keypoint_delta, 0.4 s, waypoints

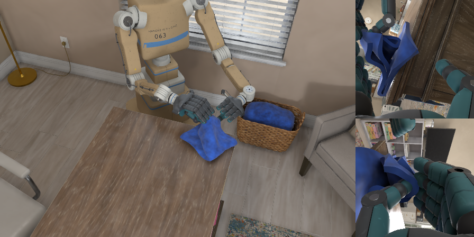R 143 1251 1176, 83 10 -54, 9 -100 -4, 0, tips 0 -15 180, 43 8 184, 14 8 184, -14 8 184, -43 8 184. L 224 1380 1269, -72 11 -69, -23 89 39, 135, tips 0 55 180, 43 -106 176, 14 -106 176, -14 -106 176, -43 -106 176. Camera 2145, 0 73 68, 100 0 0

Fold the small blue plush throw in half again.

R506487498495512497498513498t500516494i500494497m500493497r500493497l500494497 L500500500498504502501495498t500501500i500495497m500495497r500495497l500495497
